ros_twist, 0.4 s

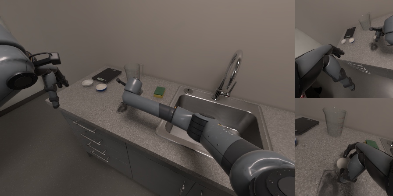R 763 -123 44, 27 34 -90, 67 -74 -8, 23, tips 17 19 108, 26 73 109, 6 44 67, -13 41 60. L 550 153 300, 0 0 -100, -100 0 0, 96, tips 17 13 122, 29 -106 123, 6 -107 125, -18 -107 121. Camera 131 -27 560, 73 -24 -64, -31 -95 0

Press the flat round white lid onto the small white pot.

right_twist: {linear: {x: 0.004, y: 0.006, z: -0.005}, angular: {x: 0.00, y: 0.00, z: 0.00}}
right_gripper: {position: 0.008}
right_thumb: {thumb_x: 0.000, thumb_y: 0.000, thumb_z: 0.000}
right_index: {index_x: 0.000, index_y: 0.000, index_z: 0.000}
right_middle: {middle_x: 0.000, middle_y: 0.000, middle_z: 0.000}
right_ring: {ring_x: 0.000, ring_y: 0.000, ring_z: 0.000}
left_twist: {linear: {x: 0.000, y: 0.000, z: 0.000}, angular: {x: 0.00, y: 0.00, z: 0.00}}
left_gripper: {position: 0.096}
left_thumb: {thumb_x: 0.000, thumb_y: 0.000, thumb_z: 0.000}
left_index: {index_x: 0.000, index_y: 0.000, index_z: 0.000}
left_middle: {middle_x: 0.000, middle_y: 0.000, middle_z: 0.000}
left_ring: {ring_x: 0.000, ring_y: 0.000, ring_z: 0.000}
